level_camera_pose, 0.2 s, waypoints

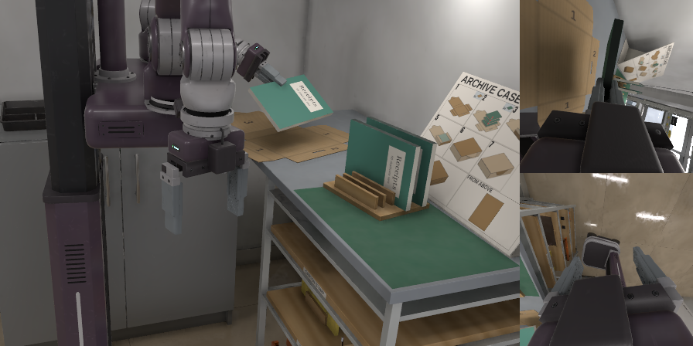R -57 369 744, 0 100 0, -78 0 -63, 94. L 75 387 1619, 79 52 -33, 35 -82 -46, 13. Base. Camera 552, 2 38 93, 100 -5 0
R486592436500600500422500437094 L519597655579552467535418454013 B500500500

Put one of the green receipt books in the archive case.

R486592436500600500423500436094 L522613664583534456523407473000
